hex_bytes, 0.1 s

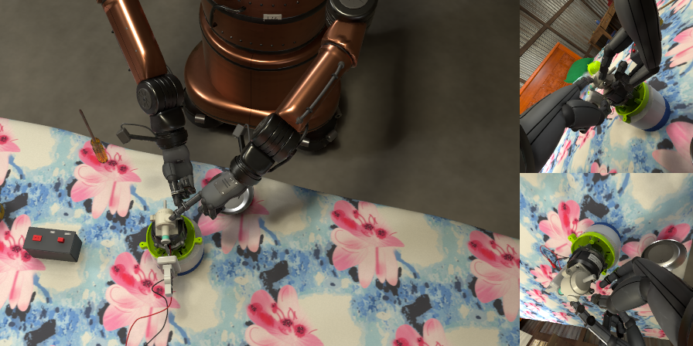R -152 1099 489, 17 9 -98, 12 99 11, 7, tips 13 25 105, 13 53 106, 5 37 62, -8 34 55. L -92 1118 481, -18 97 -17, 81 25 54, 6, tips 19 -59 89, 23 -122 79, 4 -34 54, -8 -32 50. Camera 1273, 1 89 45, 100 -1 0

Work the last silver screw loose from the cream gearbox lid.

80B80682180F7F9834E808008008008008008008008008008008008008027FD801800800801FFF8008008007F6811810800800800800800800
